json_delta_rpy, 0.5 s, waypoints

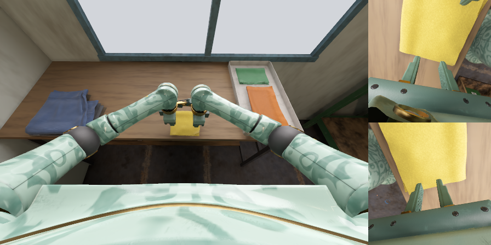R 456 -60 822, 9 2 -100, 100 0 9, 29. L 462 58 836, 14 -2 -99, -99 0 -14, 40. Base. Head 0 60. Camera 116 0 1408, 50 0 -87, 0 -100 0

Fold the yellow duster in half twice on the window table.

{"right": {"position": {"x": -17.7, "y": -9.7, "z": -21.5}, "rotation": {"roll": 0.5, "pitch": 4.6, "yaw": 0.0}, "grip": 0.06}, "left": {"position": {"x": 0.0, "y": -0.1, "z": -0.1}, "rotation": {"roll": 0.0, "pitch": 0.1, "yaw": 0.0}}}
